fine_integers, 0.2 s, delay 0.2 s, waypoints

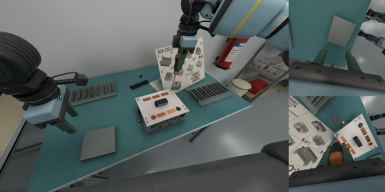R 559 -226 256, 0 -1 -100, -98 21 0, 29. L 371 195 193, -1 0 -100, -98 -21 1, 52. Base. Head -9 47. Camera 186 -12 477, 67 -10 -73, -15 -99 0
55917,-22628,25583,19740,-24332,180,2890,37139,19474,19267,24377,-19748,-129,5234,0,0,0,-1513,8206

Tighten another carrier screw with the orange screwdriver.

56127,-22566,25583,28522,-13023,104,0,37102,19460,19290,24375,-19747,-135,5234,-44,51,7,-1514,8206
